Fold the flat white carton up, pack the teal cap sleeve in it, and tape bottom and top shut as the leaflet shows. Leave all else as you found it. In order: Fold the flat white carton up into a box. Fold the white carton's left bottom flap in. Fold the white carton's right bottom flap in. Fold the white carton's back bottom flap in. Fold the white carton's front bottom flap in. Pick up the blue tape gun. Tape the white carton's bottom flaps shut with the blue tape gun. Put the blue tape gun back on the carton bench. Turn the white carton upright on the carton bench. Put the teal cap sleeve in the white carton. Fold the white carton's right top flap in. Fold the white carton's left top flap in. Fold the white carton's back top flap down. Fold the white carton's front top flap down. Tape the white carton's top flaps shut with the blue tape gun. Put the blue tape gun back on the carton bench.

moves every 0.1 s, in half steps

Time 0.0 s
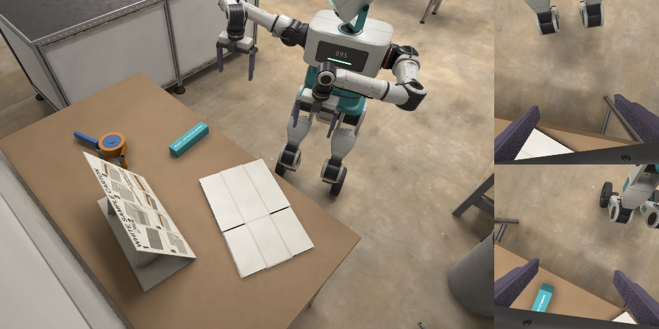C551 R489713543501600499592498462128e484667615 L566731476495600502592505461128e643675469

hold
R500494500 L500494500
R500480500e500480500 L500480500e500480500
R500464500e500464500 L500464500e500464500
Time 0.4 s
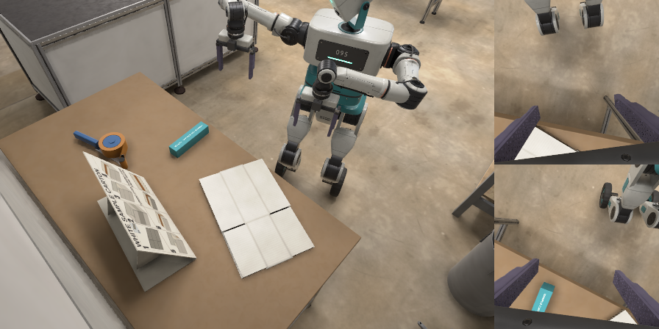C551 R489709543502600499592498462128e485665615 L566727476495600502592505461128e643674469

R500456500e500456500 L500456500e500458500
R500458500e500458500 L500460500e500458500
R500468500e498466500 L500468500e500464500
R500484500 L500484500e498480500
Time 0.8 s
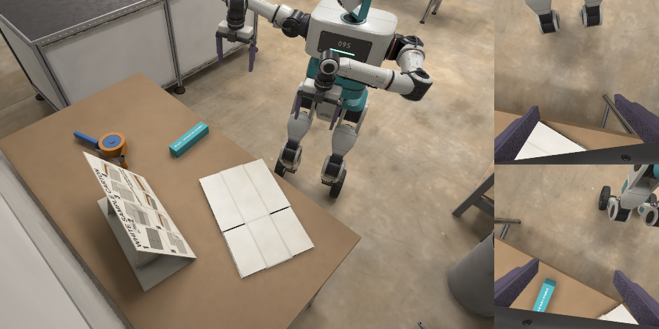C551 R489701543501600499592498462128e485656615 L566719476495600502592505461128e643665469

L500496500
hold
R500500500
hold
hold
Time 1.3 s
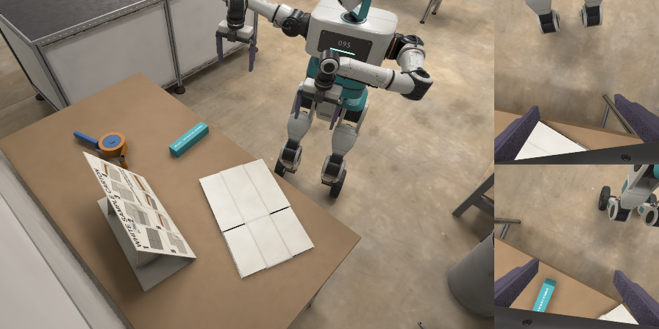C551 R489702543501600499592498462128e484655615 L566719476496600502592505461128e643664469

B501500504
B502500511
B503500520
B504500530
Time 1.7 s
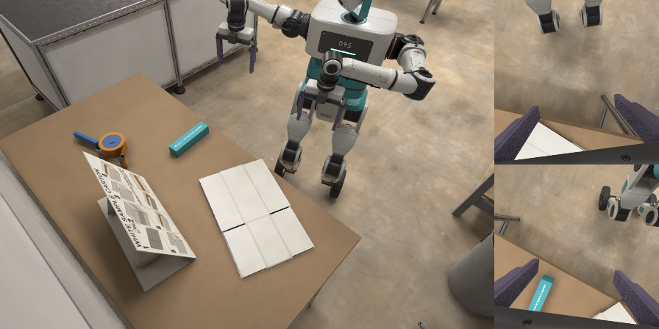C551 R490702538502600499594498465128e483655610 L569719474495600502593505464128e646664469

L502500498 B505500539
R500500498 B507500547
B508501554
B509501560
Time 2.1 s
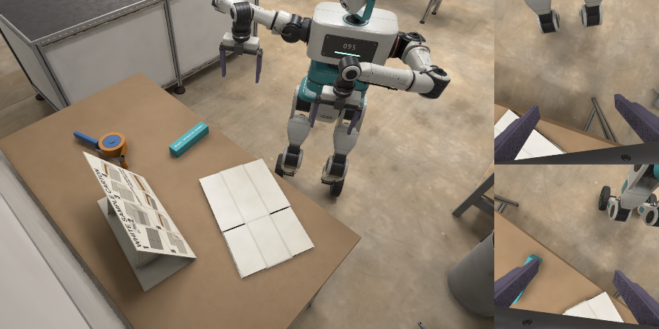C551 R496702518502600500598498479128e479655588 L583719466495600501597505478128e660664472

R502498498 L502500500 B509501566
B510500571
B511500574
B511501577
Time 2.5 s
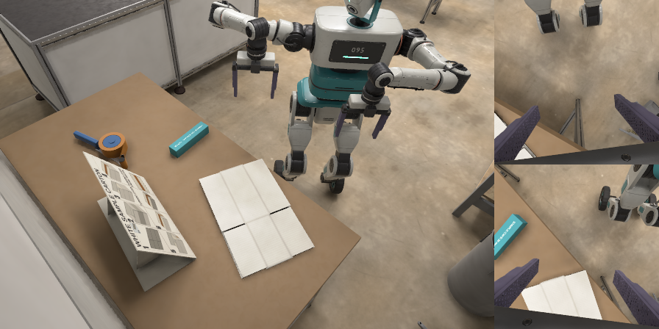C551 R510701489502600500600498500128e478654554 L607719457495600500600505499128e681664480

B511501579
R502500500 L502500500 B512501580
B512501579
B511501577
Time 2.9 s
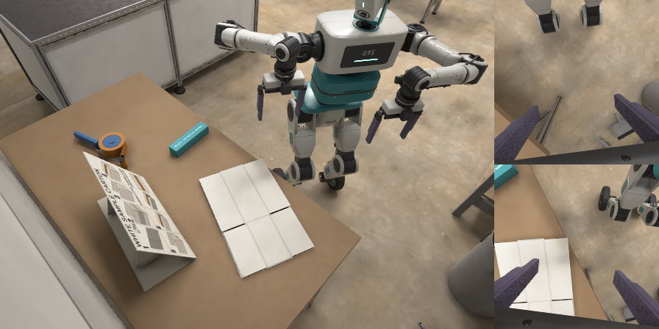C551 R531701465501600501598498521128e487654516 L632719454495600499598505521128e701664494

B510501574
B510501571
B510500566
B509500560
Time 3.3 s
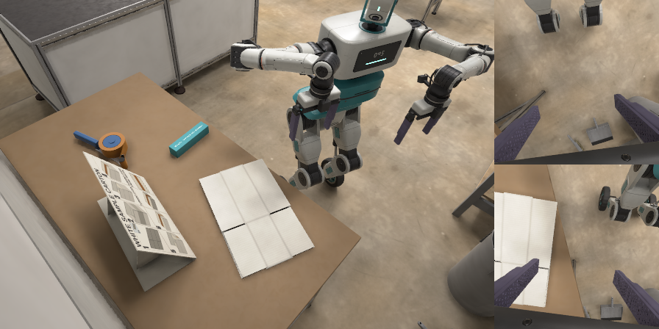C551 R560701442501600501589499545128e502654486 L661719457495600498589505544128e716664510

B508500553
B506501546
L498500500 B505500538
R498500502 B504500530
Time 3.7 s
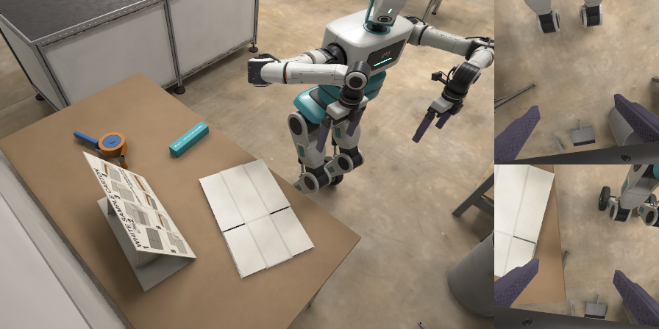C551 R577702434501600501582499557128e516654467 L675719462495600497583505556128e724664523

B503500520
R498500500 B502500511
L498500500 B502500501
R498500500 B507500491
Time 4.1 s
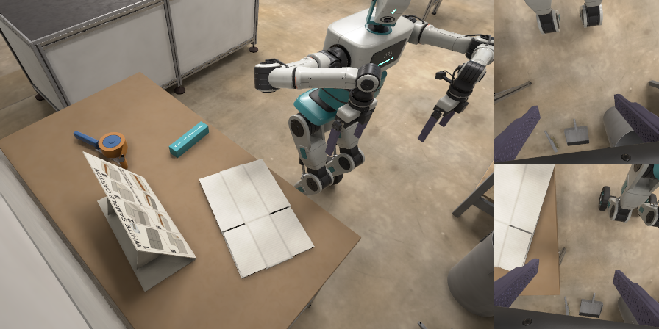C551 R584701431501600501579499561128e520655463 L680719463496600497580505560128e726664526

B515500481
B523499471
R500502498 B531499461
R498500500 L498500498 B538499452
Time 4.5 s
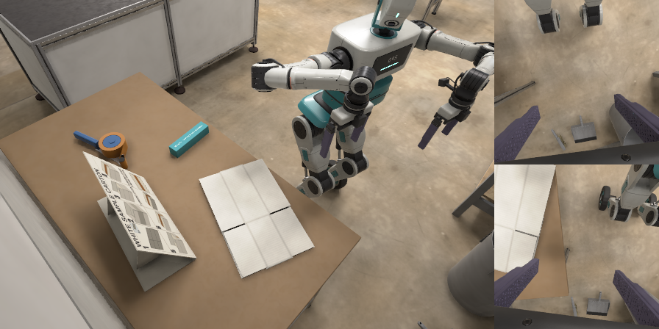C551 R579701426501600501584498554128e517655463 L677719451496600497585505553128e728664509

B545498444
B550497437
R498502498 B554496431
B557496427
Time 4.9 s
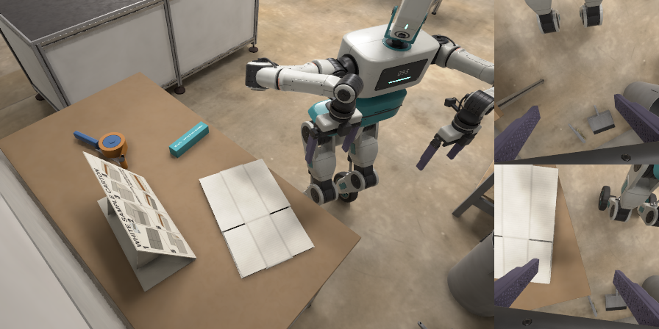C551 R566701417502600500593498537128e512656466 L667719422495600498593505536128e727664470

L498500500 B560496424
R498500500 B561496422
B561495422
B560495424
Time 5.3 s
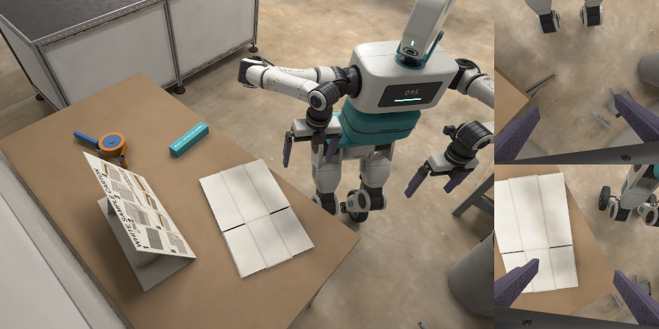C551 R547701410502600500599498513128e507656470 L647719391495600500599505513128e717664423

B558496426
B555497430
B551497436
B545497443
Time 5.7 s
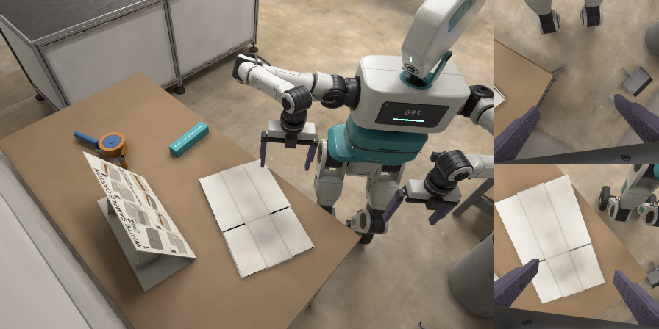C551 R529701407502600500600498492128e503656475 L623719367495600501599505491128e698664383

B539498450
R502500502 B532499458
L502498500 B525500468
R502498500 B517500478
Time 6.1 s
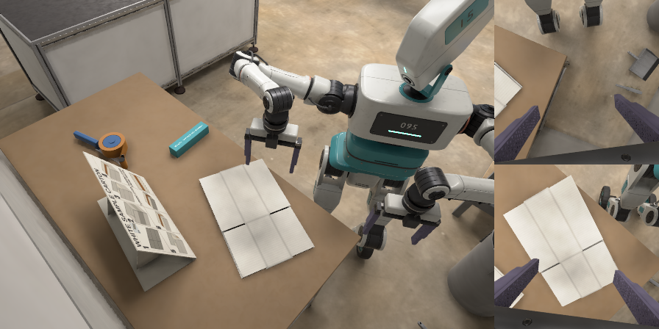C551 R518702408502600500598498479128e501656478 L605719355495600502597505478128e682664362

B509500489
R502498500 L504500501 B502500494
R502500500 B498500490
B496500479
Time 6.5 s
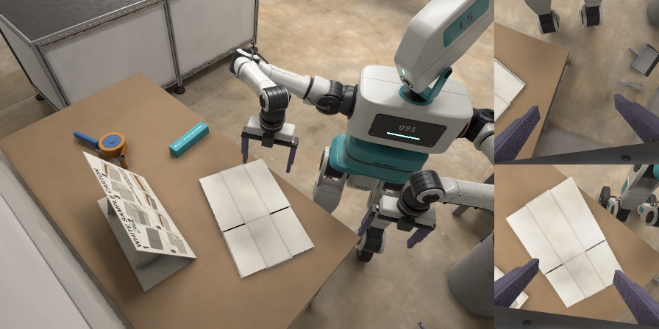C551 R517701410501600500597498475128e501655480 L602719355495600502597505475128e679664358

R498500502 L498500502 B494500468
B493500458
R500500502 L498498502 B491501449
B490501440
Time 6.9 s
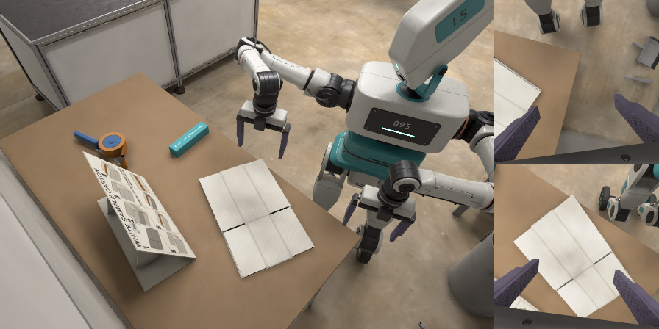C551 R512701428502600499593498464128e506656500 L590719363495600502593505463128e666664357

R500500502 B489501434
L500500502 B488501429
R500500502 B487501425
L500500502 B487501423
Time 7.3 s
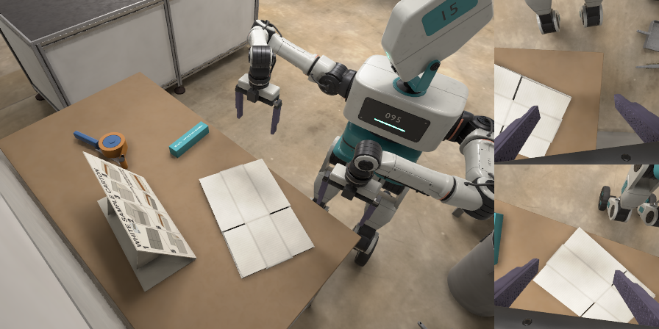C551 R509702456502600499585498447128e519656532 L574719378496600503584505446128e645664358

B487501423
B487501425
B487500428
B488500432
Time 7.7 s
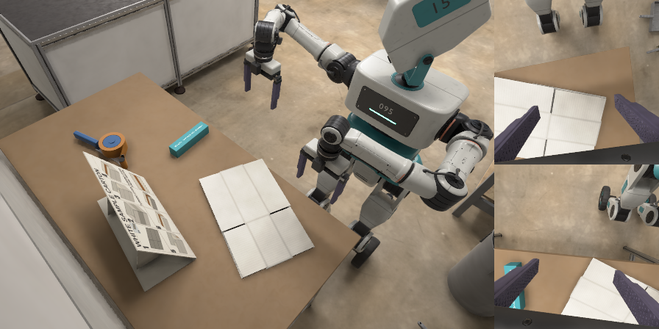C551 R514701492501600499570498429128e540656563 L558719400497600504569505428128e622664364

B489501437
L500500498 B490501445
B492500454
R500500498 L500500498 B494500463
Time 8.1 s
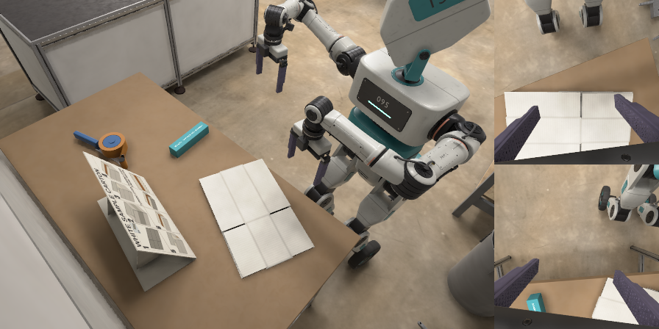C551 R524701520501600498554498416128e561656582 L549719422498600504554505416128e607664372

R498500498 B496500473
B497500485
R498500498 L501500496
L500500498
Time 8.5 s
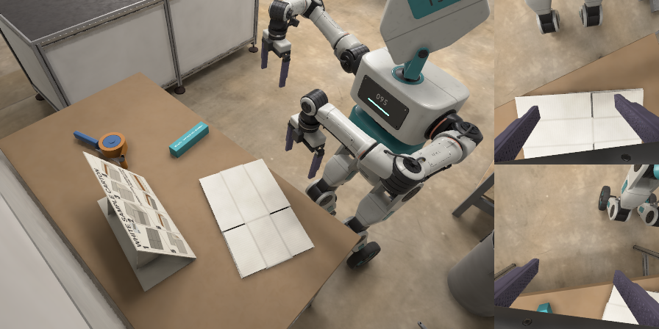C551 R528701527501600498550498413128e568656587 L547719428498600504549505413128e603664375

R500500498
hold
hold
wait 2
L500500502
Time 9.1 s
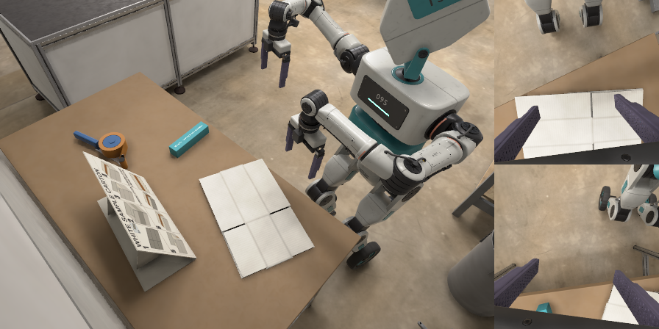C551 R528701527501600499550498413128e568655587 L547719427498600504549505413128e603664375

L501502508504500501500
L500506518508500499500e500500500
L500510530514500498500
L501510542521500497500e500506498
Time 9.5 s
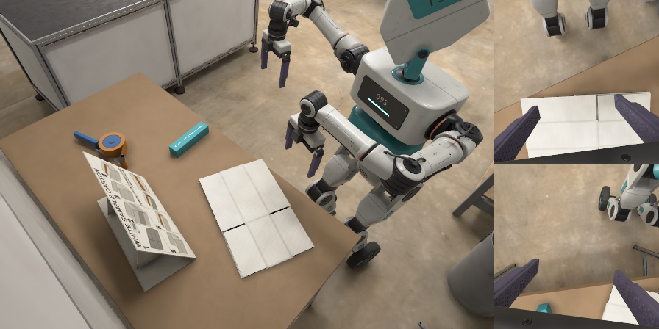C551 R528701527501600499550498413128e568655587 L547720432499599511549510413128e603665375

L501512555525498497500e500498500
L500510564529496498500e498502502
L499508574535494496500e500508498
L496502582541492495500e498508500
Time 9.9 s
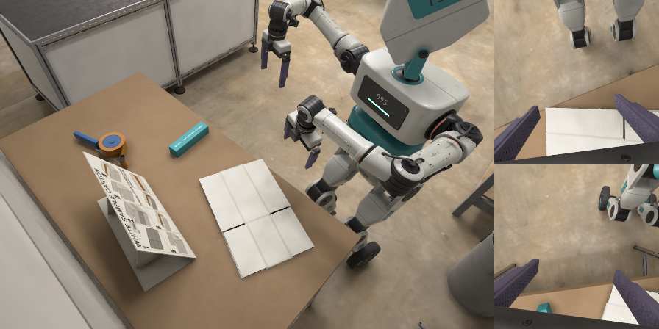C551 R528701527501600499550498413128e568655587 L547722446500595532552527419128e603665375

L493496588545488494500e501512496
L488486591547482492500e503510494
L479478590549478492500e500510498
L467468587553472493500e501514496
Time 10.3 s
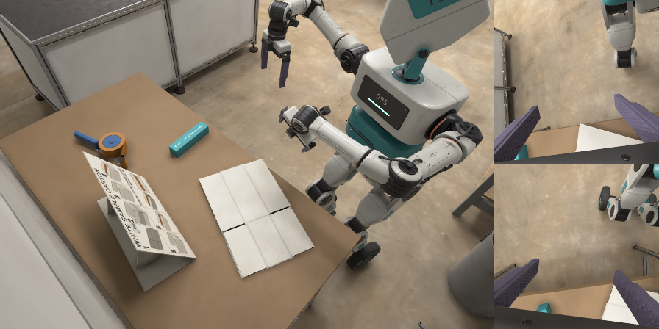C551 R528702527501600499550498413128e568655587 L544719466499578562563549440128e603667375

L454462579554466491500e503514494
L437456565554460489500e500510498
L422456546554454487500e500512498
L406458524550446486500e503514494
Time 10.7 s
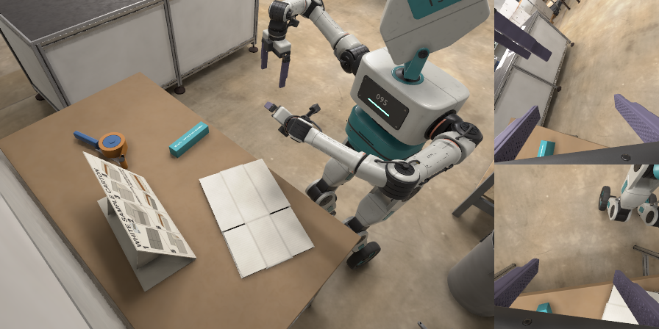C551 R528702527501600499550498413128e568655587 L530710480482548586579559484128e603670374

L391466498546440484500e503516494
L387486482548434474500e500522498
L396522481557428447500e493544507
L409564482568424422500e490560515
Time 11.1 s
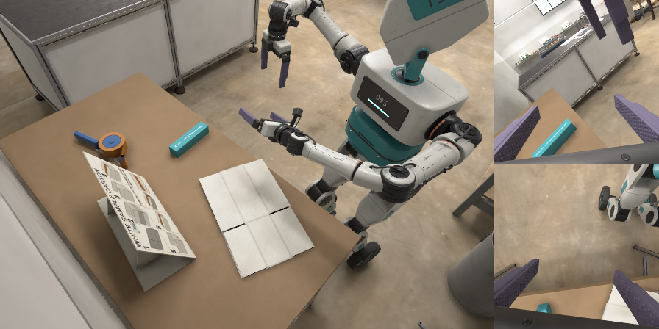C551 R528702527501600499550498413128e568655587 L510707477451527583584541536128e602675375

L423602474570422410500
L441636460564422407500
L464662453558422407500
L490678448552420410500e497562526
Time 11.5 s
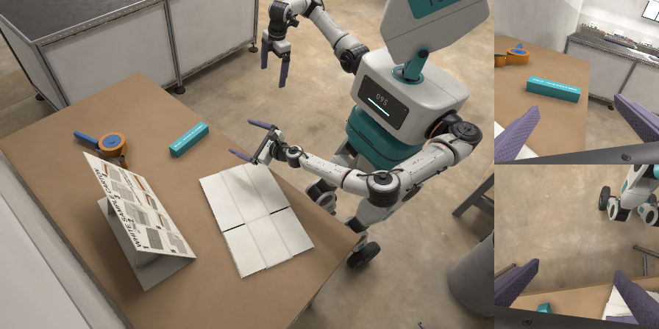C551 R528701527501600499550498413128e568655587 L496733470427532560547460579128e600688380

L476616422537422432500e500546518
L446526388517428458500e501514506
L443482374508438469500e498494502
L466484385508448469500e498496500
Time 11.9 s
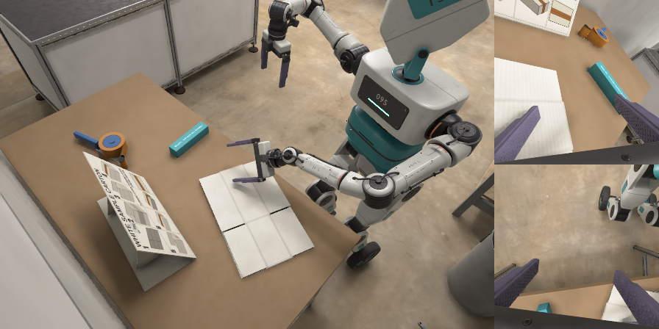C551 R528701527501600499550498413128e568655587 L489751447421557523472434570128e600694382

L490492404510456465500e500496498
L512500425511464463500e498498502
L525502445513472463500e498498502
L533504462515480464500e500498500
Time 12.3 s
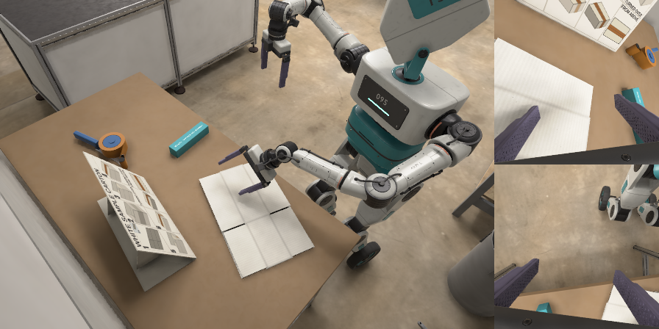C551 R528701527501600499550498413128e568655587 L492750430436576509437441551128e600693382

L537500477514486468500e498496500
L538498487512490471500e500498500
L533496494511494475500
L528498500511498479500
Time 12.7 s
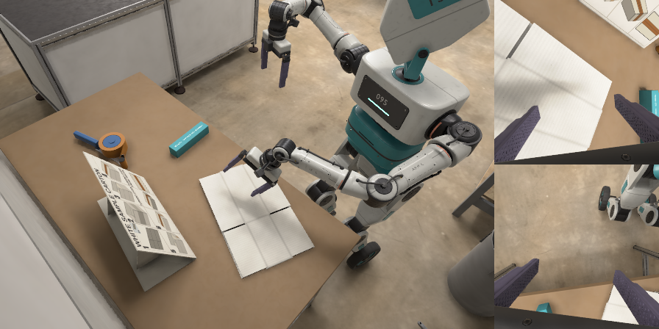C551 R528701527501600499550498413128e568655587 L501750427454588513421453540128e600693382

L524496501510500485500
L518496500507500489500
hold
L502498502
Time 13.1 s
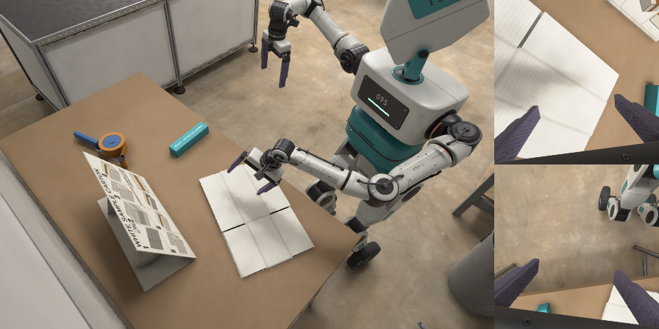C551 R528701527501600499550498413128e568655587 L505748428461590518418457537128e600692381

hold
hold
hold
hold
R498504502500504500500
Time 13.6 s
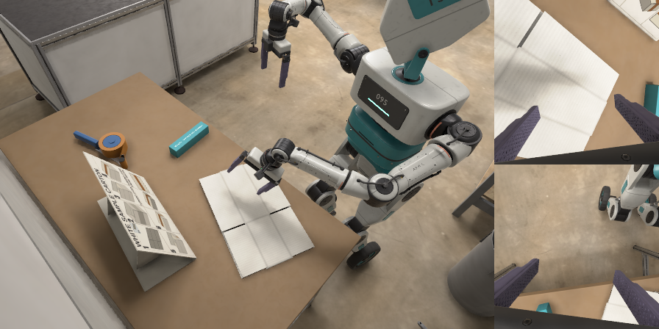C551 R528702527501600499549498413128e568655587 L505748428461590518418457537128e600692381

R495510505500510500500
R493518509500516500500
R491524511500522500500e503524510
R490532513498528500500e505528511
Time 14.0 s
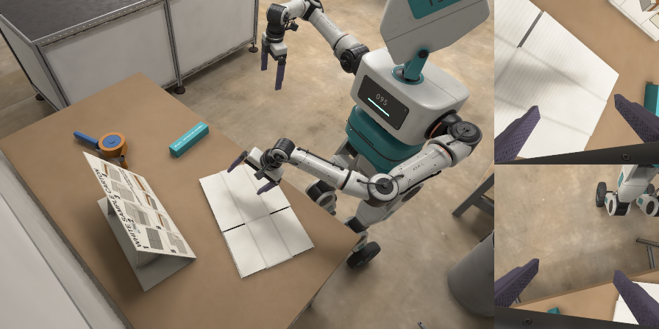C551 R526706530501600498536498407128e568659588 L505748428461590518418457537128e600692381

R488540513498534502500e505534511
R489546511500538502500e501538508
R487554506500540500500e495548505
R488560502498544500500e494554503
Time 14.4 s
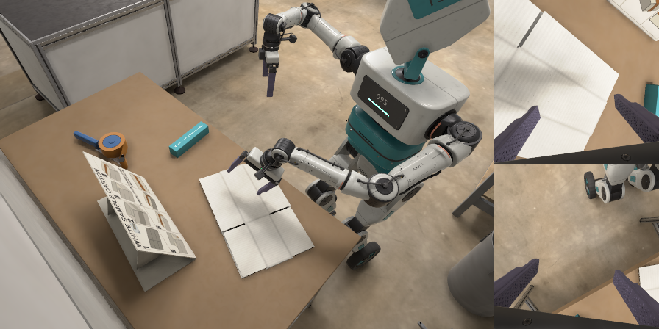C551 R524717532500600497507497400128e568668590 L505748428461590518418457537128e600692381

R489564495498546500500e492556499
R490566485498546500500e485558494
R493572475500546500500e481558488
R493572463500544502500
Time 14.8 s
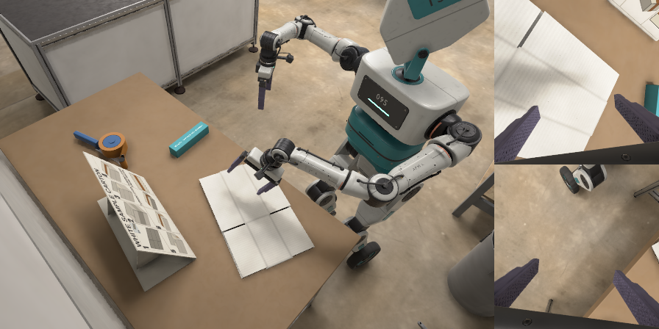C551 R523731530499600496476496403128e565681589 L505749428461590518418457537128e600692381

R494570451498544504500e475564473
R498566439498542504500e472554468 L500500500
R499560429497538506500e468546464
R500554419497536510500e465546455
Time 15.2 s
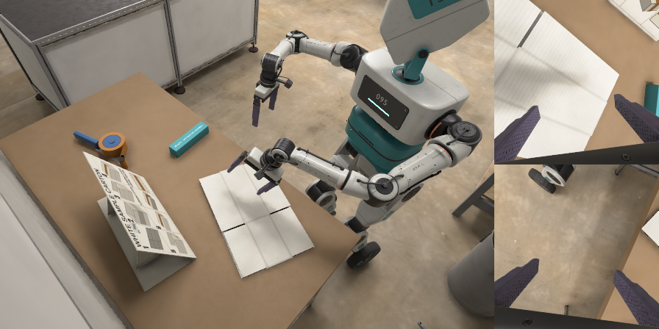C551 R524747515494600496444493418128e558694581 L505749428461590518418457537128e600692381

R503546412497534512500e460542447
R506538406494532513500e461536445
R506528404492528515500e461526441
R510520405490526517500e462516437
